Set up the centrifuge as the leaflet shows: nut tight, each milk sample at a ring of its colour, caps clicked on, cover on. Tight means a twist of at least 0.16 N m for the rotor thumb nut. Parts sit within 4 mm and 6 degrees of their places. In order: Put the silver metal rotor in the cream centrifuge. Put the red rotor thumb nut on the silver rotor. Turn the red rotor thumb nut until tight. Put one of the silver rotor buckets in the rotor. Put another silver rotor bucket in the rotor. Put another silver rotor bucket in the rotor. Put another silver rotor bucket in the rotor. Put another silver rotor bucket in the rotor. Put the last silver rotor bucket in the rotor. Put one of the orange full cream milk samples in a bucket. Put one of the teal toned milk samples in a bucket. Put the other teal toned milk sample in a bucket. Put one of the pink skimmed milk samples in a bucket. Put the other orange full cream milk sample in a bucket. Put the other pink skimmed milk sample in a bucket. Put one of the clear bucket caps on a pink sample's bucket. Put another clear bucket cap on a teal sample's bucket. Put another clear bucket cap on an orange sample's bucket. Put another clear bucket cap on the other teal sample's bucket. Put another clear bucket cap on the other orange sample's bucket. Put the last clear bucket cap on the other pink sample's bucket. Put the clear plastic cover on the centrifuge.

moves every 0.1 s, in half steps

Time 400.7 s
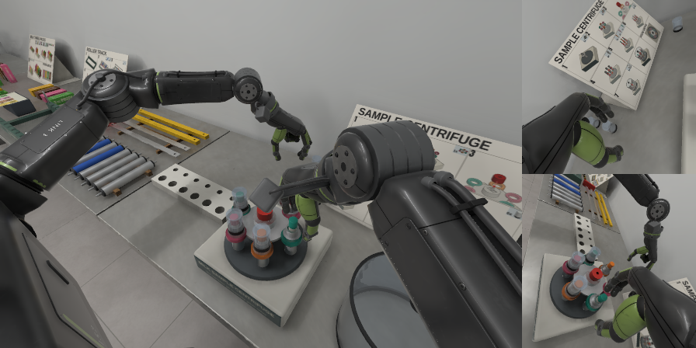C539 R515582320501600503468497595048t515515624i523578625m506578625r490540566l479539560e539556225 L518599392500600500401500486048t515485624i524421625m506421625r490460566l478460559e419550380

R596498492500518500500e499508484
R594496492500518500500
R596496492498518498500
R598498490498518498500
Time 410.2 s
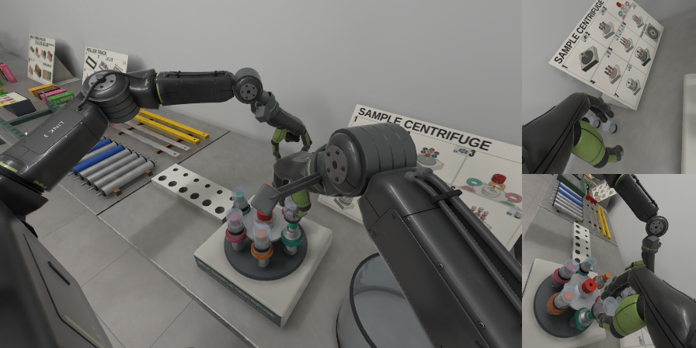C539 R512582328502599515458487590022t515525624i524560625m507564625r490543556l478542551e540557229 L518599392500600500401500486048t515485624i524421625m506421625r490460566l478460559e419551380

hold
hold
R498504498
R500510498
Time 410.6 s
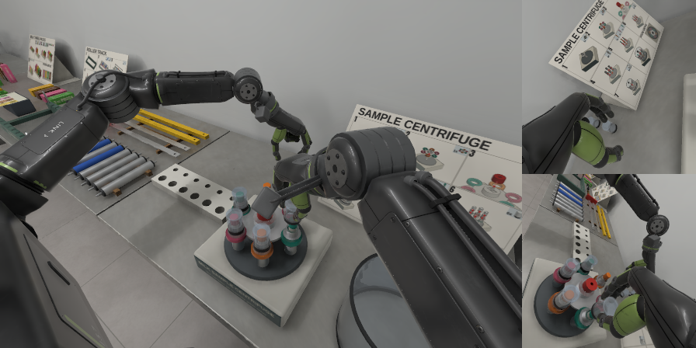C539 R512583328502599515458487590022t515525624i524560625m507564625r490543556l478542551e540557229 L518599392500600500401500486048t515485624i524421625m506421625r490460566l478460559e419551380

R500514496
R498514496
R498516496
R498514498
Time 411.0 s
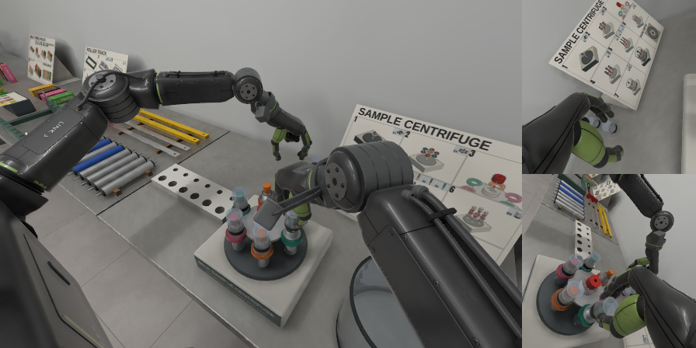C539 R513587327502599515458487590022t515525624i524560625m507564625r490543556l478542551e540559228 L518599392500600500401500486048t515485624i524421625m506421625r490460566l478460559e419551380

R496512498
R496510500
R496508500
R496506500
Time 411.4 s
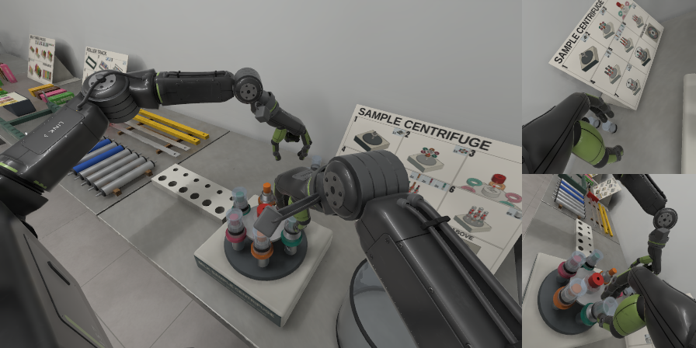C539 R512589327502599515458487590022t515525624i524560625m507564625r490543556l478542551e540560227 L518599392500600500401500486048t515485624i524421625m506421625r490460566l478460559e419551380

hold
R498500500
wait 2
R496498500
R496500502
hold
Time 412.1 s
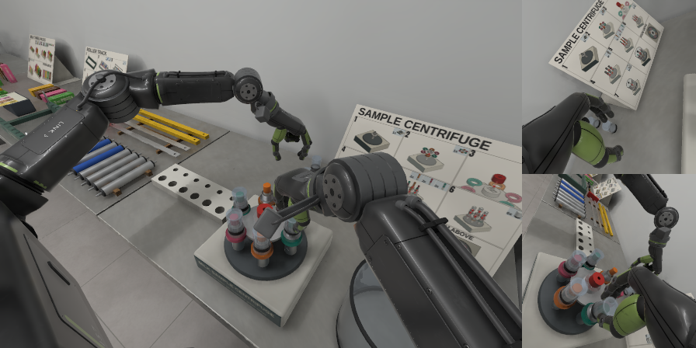C539 R512590327502599515458487590022t515525624i524560625m507564625r490543556l478542551e540560227 L518599392500600500401500486048t515485624i524421625m506421625r490460566l478460559e419551380

R498500502
R498500504
R498500504498498498500
R496500502496498498500
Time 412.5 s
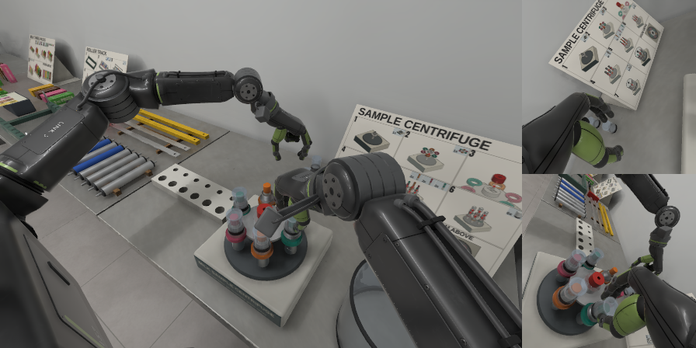C539 R513591328502599515458487590022t515525624i524560625m507564625r490543556l478542551e540560228 L518599392500600500401500486048t515485624i524421625m506421625r490460566l478460559e419551380

R496500502496500500500
R498502504494502500500
R498502504494500500500e501488514
R496500504492500501500
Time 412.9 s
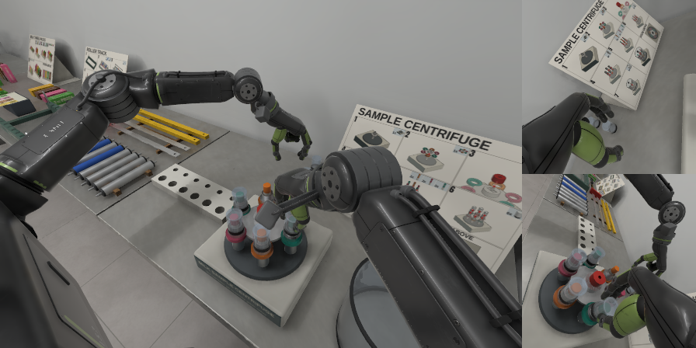C539 R513591328502599510458491590022t515525624i524560625m507564625r490543556l478542551e541559231 L518599392500600500401500486048t515485624i524421625m506421625r490460566l478460559e419550380

R496500502492500501500
R498502502492500501500
R498500502494500500500
R496500502496500500500
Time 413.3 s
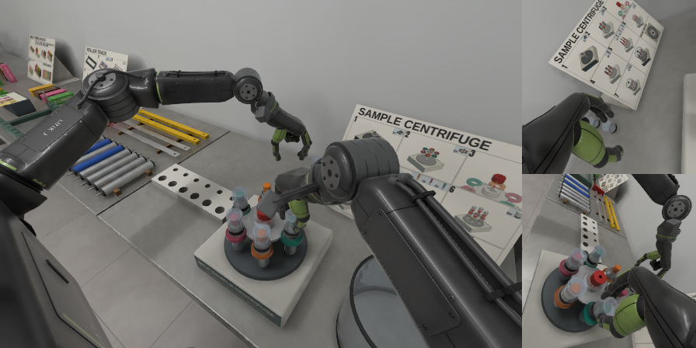C539 R513592329501600505458496591022t515525624i524560625m507564625r490543556l478542551e541557233 L518599392500600500401500486048t515485624i524421625m506421625r490460566l478460559e419550380

R496500500496500498500
R498498500
hold
hold
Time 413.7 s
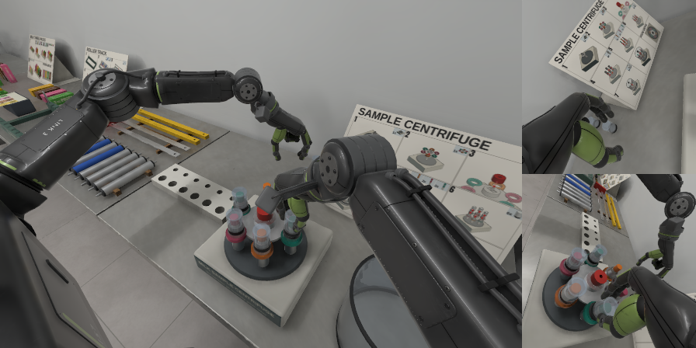C539 R513592329501600503458498591022t515525624i524560625m507564625r490543556l478542551e541557234 L518599392500600500401500486048t515485624i524421625m506421625r490460566l478460559e419550380

hold
R498502498
R496506498
R496508498
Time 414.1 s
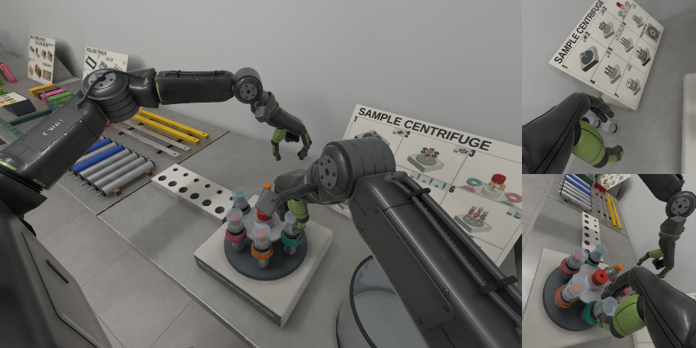C539 R512593329502600503458498591022t515525624i524560625m507564625r490543556l478542551e541557234 L518599392500600500401500486048t515485624i524421625m506421625r490460566l478460559e419550380

R498506498
R498504498
R496506498t503526492i498488496m499486494
R498508498t504529490i498486495m499485493
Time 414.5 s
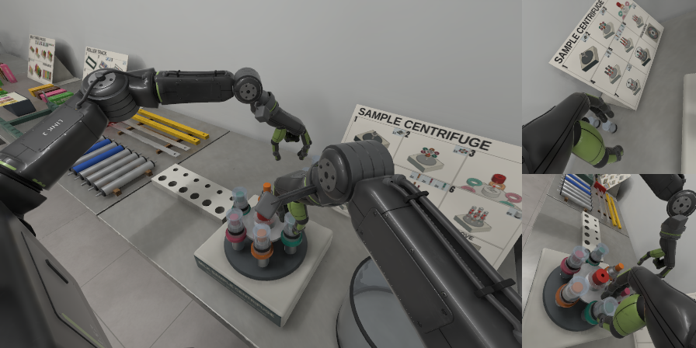C539 R512594329502600503458498591022t515525624i524560625m506564625r490543556l478542551e541558234 L518599392500600500401500486048t515485624i524421625m506421625r490460566l478460559e419550380

R498510500t504532488i498485494m499483492
R498510500
R498512498
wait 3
R498506500
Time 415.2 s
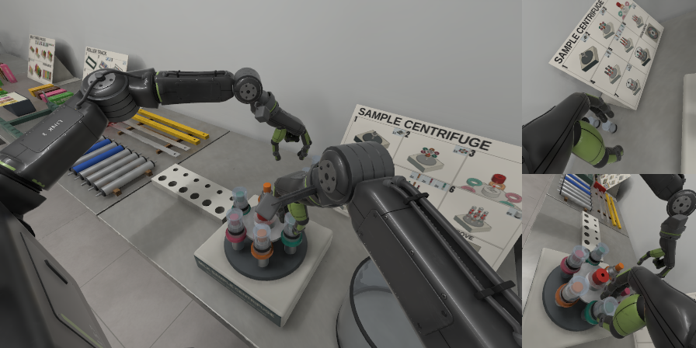C539 R513594329502600503458498591021t516525624i525559625m506564625r490543556l478542551e541558234 L518599392500600500401500486048t515485624i524421625m506421625r490460566l478460559e419550380

R498502500
R498498500
R496494498
R496490498
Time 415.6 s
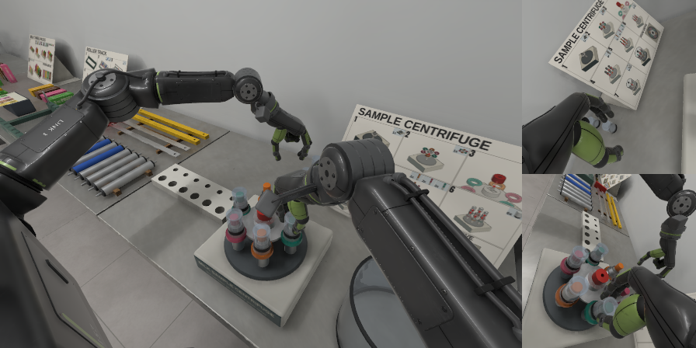C539 R513594329502600502458498591022t516525624i525560625m507564625r490543556l478542551e541558234 L518599392500600500401500486048t515485624i524421625m506421625r490460566l478460559e419550380

R498488498t503529490i497488495m499485493
Rt502523493i497491497m499488495
hold
hold
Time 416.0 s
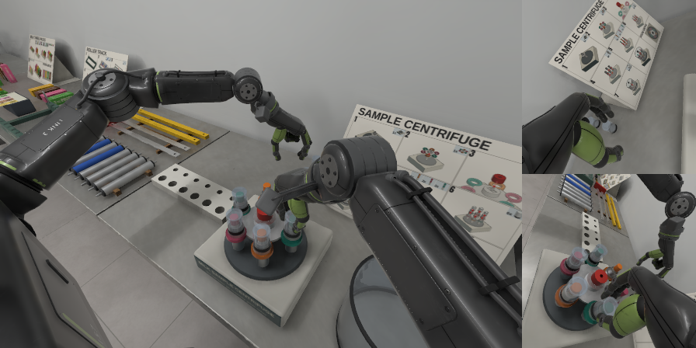C539 R513593329501600503458498591022t516525624i524561625m506564625r490543556l478542551e541557234 L518599392500600500401500486048t515485624i524421625m506421625r490460566l478460559e419550380

Ri498489496
hold
R496500500
R496504500
R496506500
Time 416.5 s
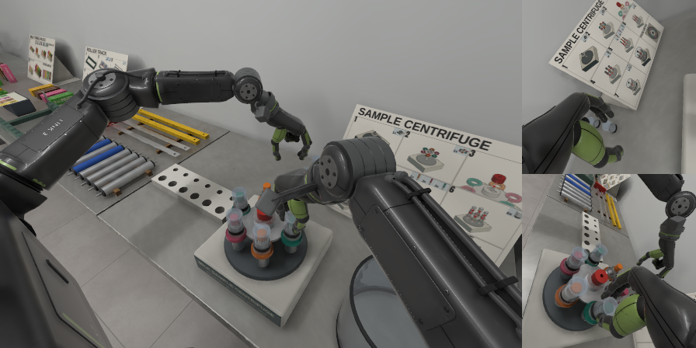C539 R513593329501600503458498591022t516525624i524561625m506564625r490543556l478542551e541558234 L518599392500600500401500486048t515485624i524421625m506421625r490460566l478460559e419550380

R498504498
hold
hold
Rt501522494i499490497m500489496
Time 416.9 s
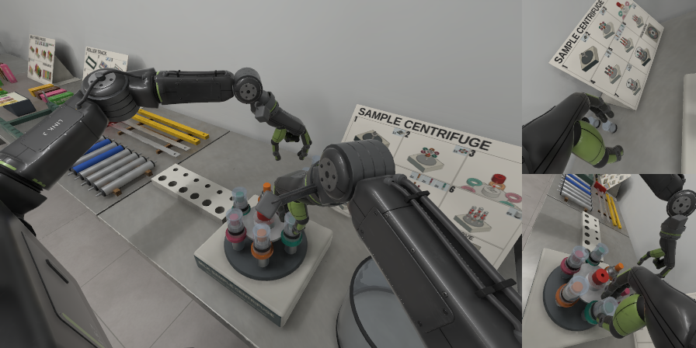C539 R513594329501600503458498591022t516525624i524561625m506564625r490543556l478542551e541558234 L518599392500600500401500486048t515485624i524421625m506421625r490460566l478460559e419550380

Rt500510498i499495499m500494498
Rt500499500i499500500m499500500
Rt500498500i499502500m500502500
Rt500496500i500504500m500504500
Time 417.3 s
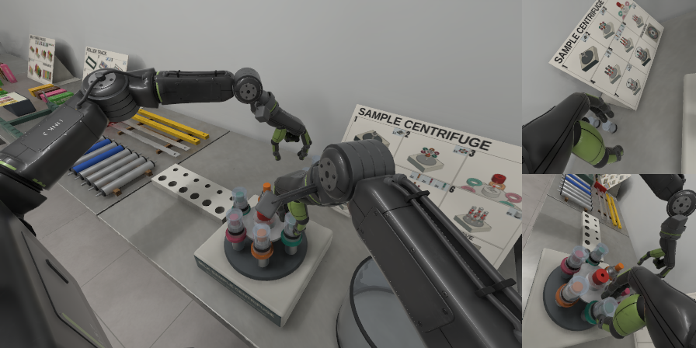C539 R513594329501600503458498591026t516523624i523562626m505565625r490543556l478542551e541558234 L518599392500600500401500486048t515485624i524421625m506421625r490460566l478460559e419550380

R498500500t500490500i500516500m501512500r500498502l500499502
Rt500489500i500519499m500515500r500499504l500499503
Rt499494500i500513499m500510500r500498507l501498506
Rt499499500i500504500m500503500l500499504
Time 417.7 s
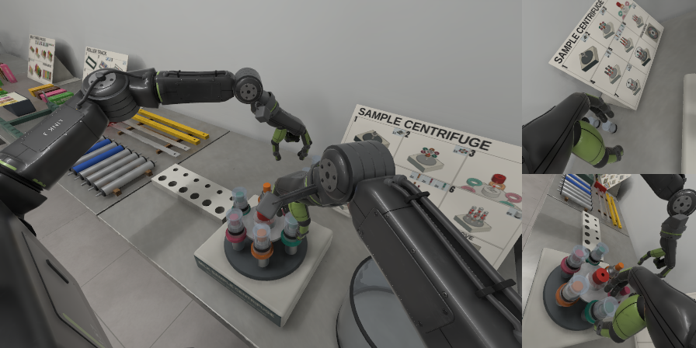C539 R513594329501600503458498591051t516513624i523579625m506579625r490542560l478541554e541558234 L518599392500600500401500486048t515485624i524421625m506421625r490460566l478460559e419550380

Rr500500504l500500503
Rr500500502l500500502
Rt500501500r500500502
R496496500r500499502l501499502
R496490500
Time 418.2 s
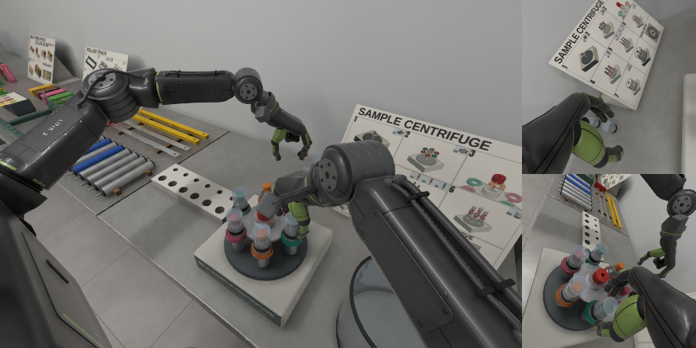C539 R513594329501600503458498591049t515514624i523579626m506579625r490541565l478540558e541558234 L518599392500600500401500486048t515485624i524421625m506421625r490460566l478460559e419550380

R496480498
R498470498r500500501l500500501
R498460500
R500452496e494478502
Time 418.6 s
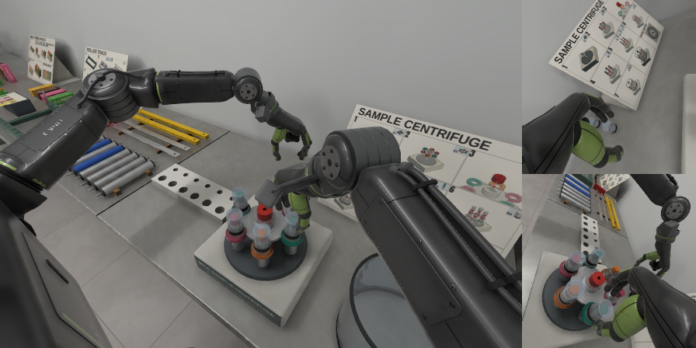C539 R513590329501600503458498591049t515515624i523579626m506579625r490540566l479539559e541556235 L518599392500600500401500486048t515485624i524421625m506421625r490460566l478460559e419550380

R501448488500502500500
R512458469500510500500
R525476446498516502500
R535488426498520502500
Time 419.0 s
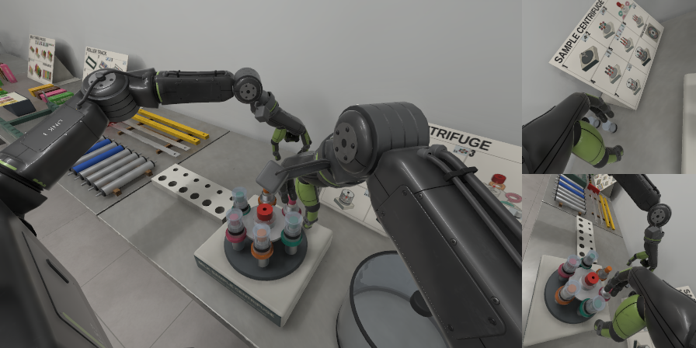C539 R516580322501600502464498593049t515515624i523579626m506579625r490540566l479539560e539554229 L518599392500600500401500486048t515485624i524421625m506421625r490460566l478460559e419550380

R541494415498522500500
R542494411498524500500
R543494413498524500500
R541496413498524500500
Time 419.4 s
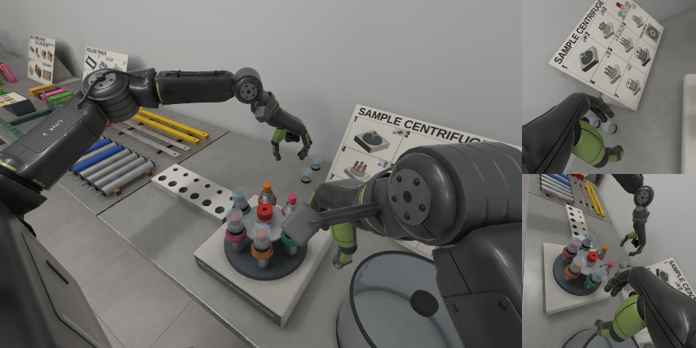C539 R525579304501600502480498598049t515515624i523579626m506579625r490540566l479539560e536561211 L518599392500600500401500486048t515485624i524421625m506421625r490460566l478460559e419550380

R541496413498524500500
R541494417498524500500
R539494423498522500500
R534494432498520500500
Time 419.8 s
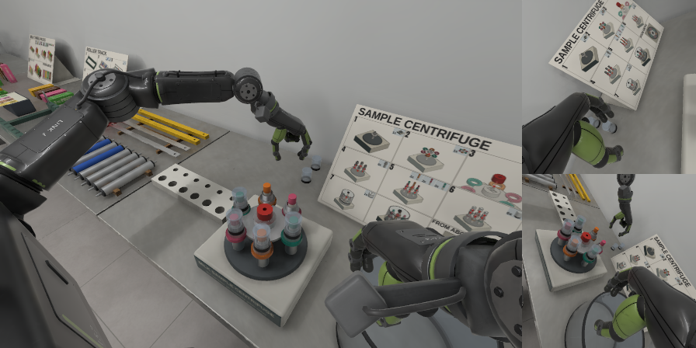C539 R533579288500600501496499600049t515515624i523579626m506579625r490540566l479539560e530568197 L518599392500600500401500486048t515485624i524421625m506421625r490460566l478460559e419550380

R528494440498516500500
R523494450498514500500
R517496459498512500500
R514496469498508500500
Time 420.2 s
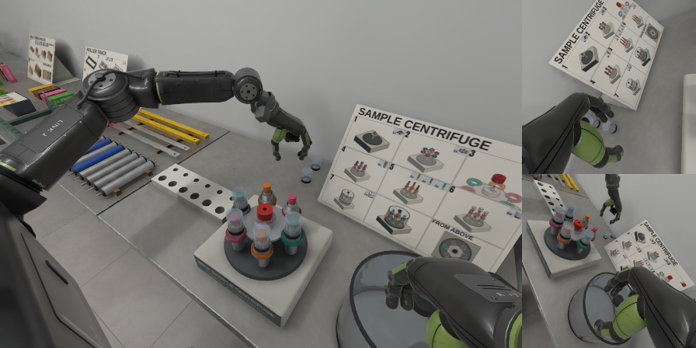C539 R540578276500600500508500600049t515515624i523579626m506579625r490540566l479539560e525572191 L518599392500600500401500486048t515485624i524421625m506421625r490460566l478460559e419550380

R511496479500506500500
R505496490
hold
hold
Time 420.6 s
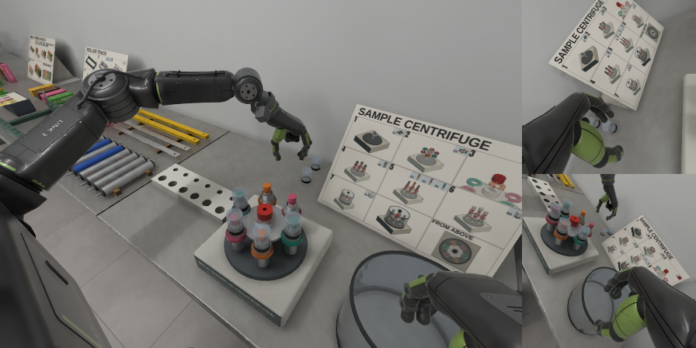C539 R542578272500600500512500599049t515515624i523579626m506579625r490540566l479539560e524573189 L518599392500600500401500486048t515485624i524421625m506421625r490460566l478460559e419550380

R496498500
B505500500
B516500500
B530500500
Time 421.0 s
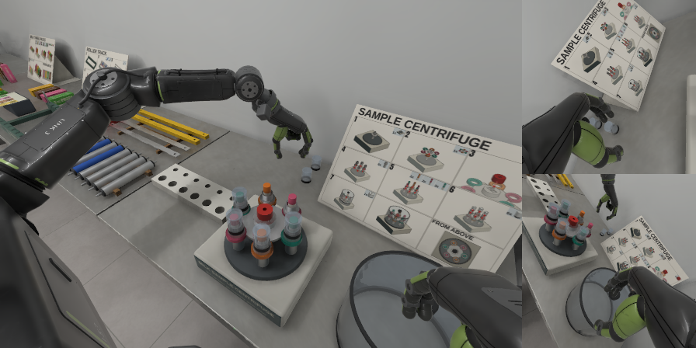C539 R544578274500600501512499599049t515515624i523579626m506579625r490540566l479539560e526573191 L520598394500600500401500486048t515485624i524421625m506421625r490460566l478461559e421550382

B540500500
B544500500
B541500500
B531500500
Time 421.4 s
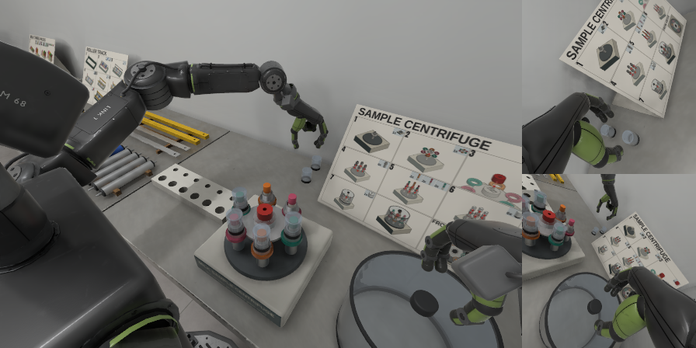C539 R558579289499600500512500599049t515515624i523579626m506579625r490540566l479539560e538573204 L534600409499600499401499486048t515485624i524421625m506421625r490460566l478460559e432550395

B516500500
hold
hold
hold
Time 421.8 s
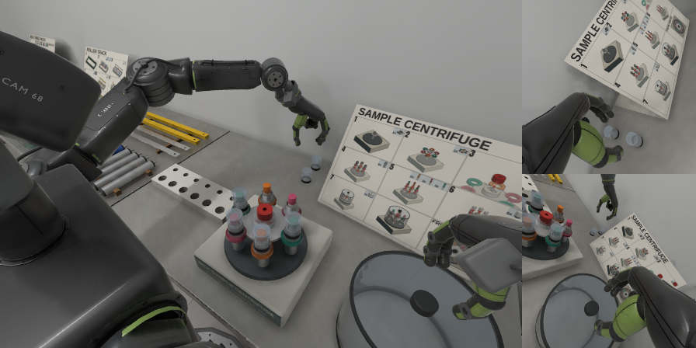C539 R557578288500600501512499599049t515515624i523579626m506579625r490540566l479539560e540574207 L533598409500600500401500486048t515485624i524421625m506421625r490460566l478460559e434549398

hold
hold
hold
hold
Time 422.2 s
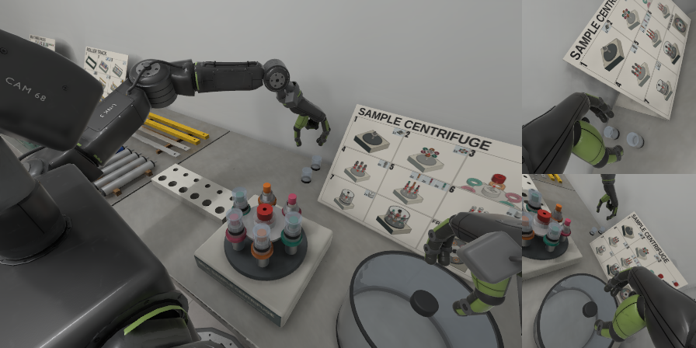C539 R559578290500600500512500599049t515515624i523579626m506579625r490540566l479539560e540573207 L535600410500600500401500486048t515485624i524421625m506421625r490460566l478460559e435550398

hold
hold
L500508500
L502522502
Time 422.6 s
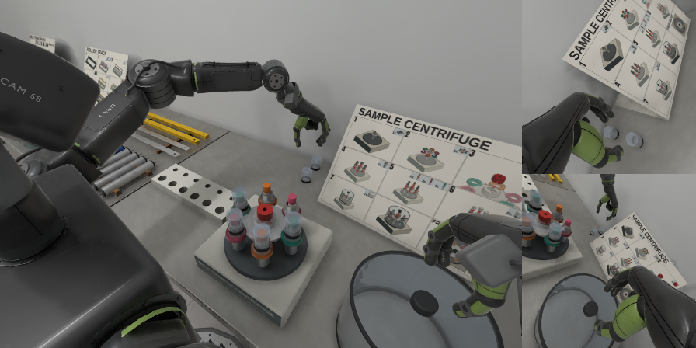C539 R558578289500600500512500599049t515515624i523579626m506579625r490540566l479539560e540573207 L534600410500600500401500486048t515485624i524421625m506421625r490460566l478460559e435550398

L504536504
L506544504
L504554502
L502560504
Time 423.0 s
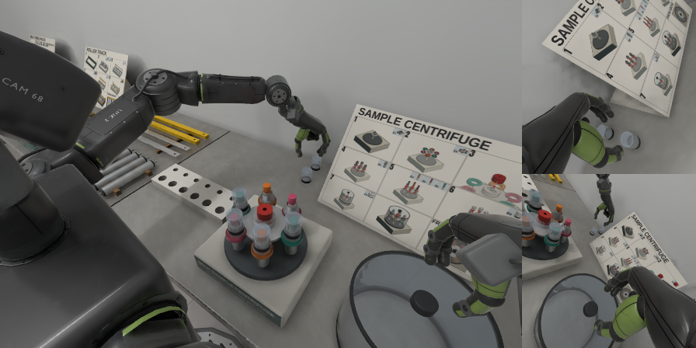C539 R558578290500600500512500599049t515515624i523579626m506579625r490540566l479539560e540573207 L536611410500600500401500486048t515485624i524421625m506421625r490460566l478460559e437556399

L500556502e508524501
L498546500
L496532498
L496520500
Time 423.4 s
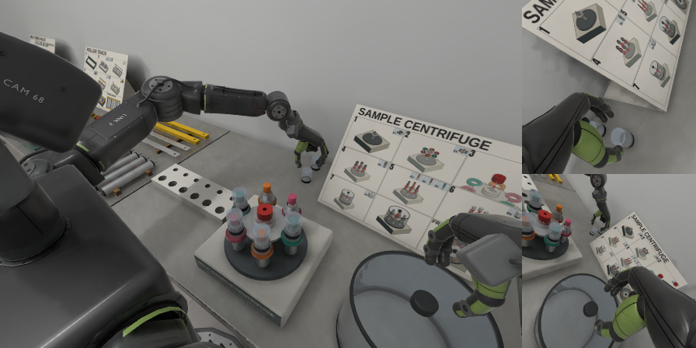C539 R558578290500600500512500599049t515515624i523579626m506579625r490540566l479539560e540574207 L536621411500600500401500486048t515485624i524421625m506421625r490460566l478460559e438560400

L498510502
hold
hold
L496496498
hold
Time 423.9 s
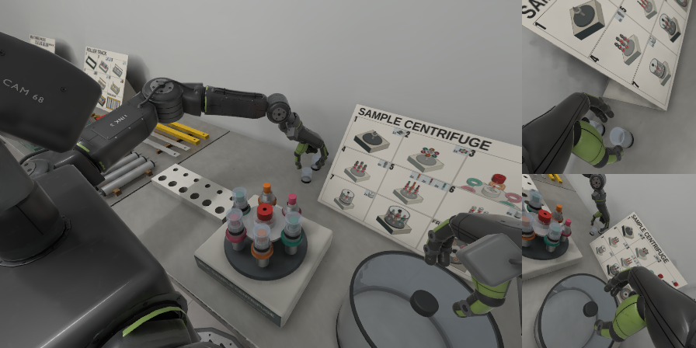C539 R558578290500600500512500599049t515515624i523579626m506579625r490540566l479539560e540574207 L536622411500600500401500486048t515485624i524421625m506421625r490460566l478460559e438561400

hold
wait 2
L498498502
hold
hold
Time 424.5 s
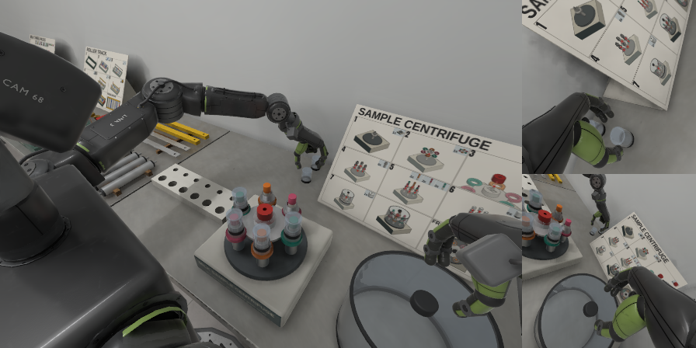C539 R558578290500600500512500599049t515515624i523579626m506579625r490540566l479539560e540574207 L536622411500600500401500486048t515485624i524421625m506421625r490460566l478460559e438561400

hold
L496504500
L496512500
L496518500
L498520498
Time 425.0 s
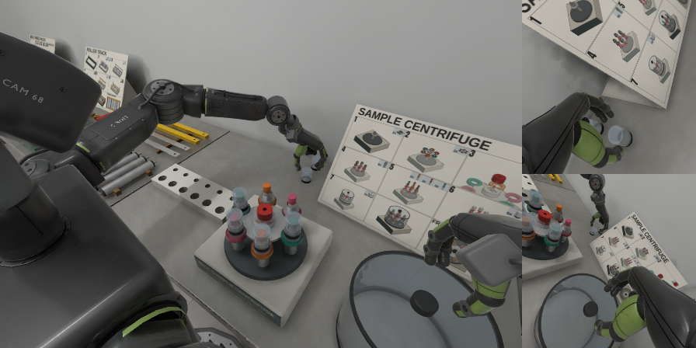C539 R558578290500600500512500599049t515515624i523579626m506579625r490540566l479539560e540574207 L536624411500600500401500486048t515485624i524421625m506421625r490460566l478460559e438562400

L498520498
L498518500
L498514500
L498510498
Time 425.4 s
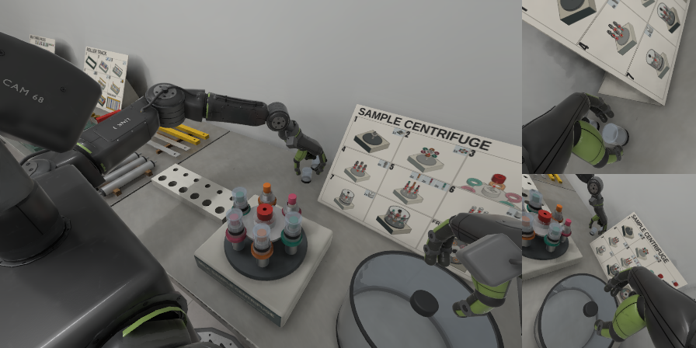C539 R558578290500600500512500599049t515515624i523579626m506579625r490540566l479539560e540574207 L536629411500600500401500486048t515485624i524421625m506421625r490460566l478460559e438565400

L498506498
hold
hold
hold
Lt500495500i500505500m500505500
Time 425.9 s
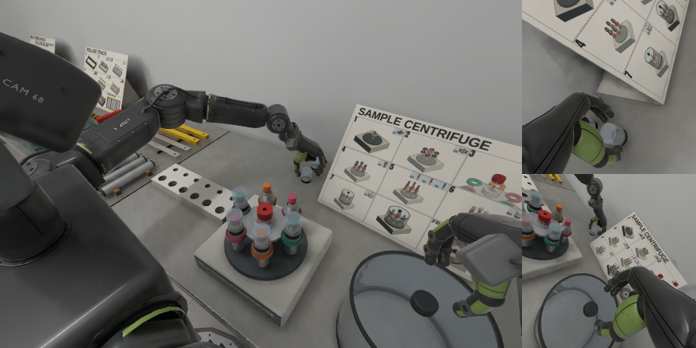C539 R558578290500600500512500599049t515515624i523579626m506579625r490540566l479539560e540574207 L536630411500600500401500486048t515485624i524421625m506422625r490460566l478460559e439565400

hold
Li500505500m500505500
Lt500496500i500505500m500505500
Lt500496500i500505500m500505500
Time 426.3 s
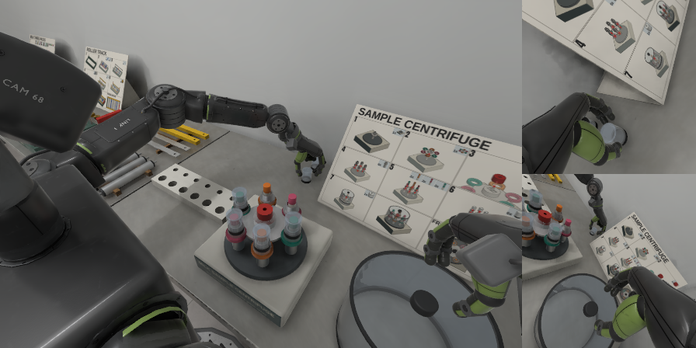C539 R558578290500600500512500599049t515515624i523579626m506579625r490540566l479539560e540574207 L536630411500600500401500486036t515479624i524428625m506429625r490460566l478460559e439565400

Lt500496500i500505500m500505500
Lt500496500i500505500m500505500
Lt500496500i500505500m500505500
Lt500501500i500505500m500501500
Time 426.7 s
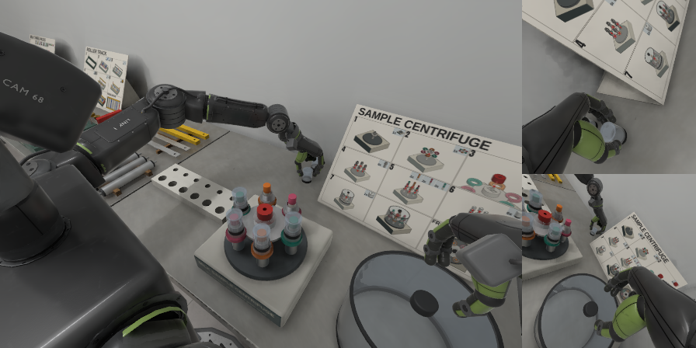C539 R558578290500600500512500599049t515515624i523579626m506579625r490540566l479539560e540574207 L536630411500600500401500486028t515476625i524434625m506433626r490460566l478460559e439565400

Lt500501500i500505500
Li500505500
Lt500497500i499501500m500502500
Lt501487497i499504498m500506498r500500499l501500499
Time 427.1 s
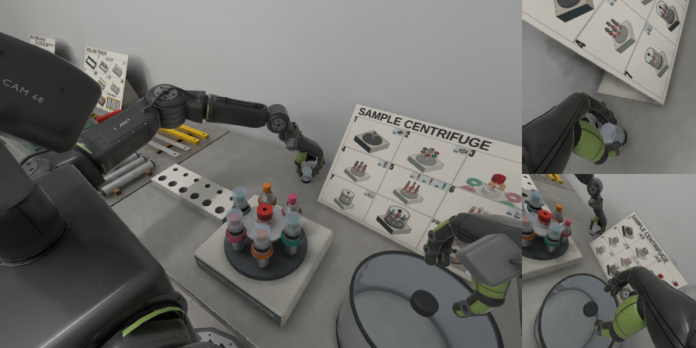C539 R558578290500600500512500599049t515515624i523579626m506579625r490540566l479539560e540574207 L536630411500600500401500486027t515477625i524437626m506433626r490460566l478460559e439565400

Lt501482496i499506498m500508497r500500497l501500497
Lt501482495i499508497m500508496
L496492500t501479494i498510497m500511496r500500497
L496482500t502478493i498511496r500500497l500500498
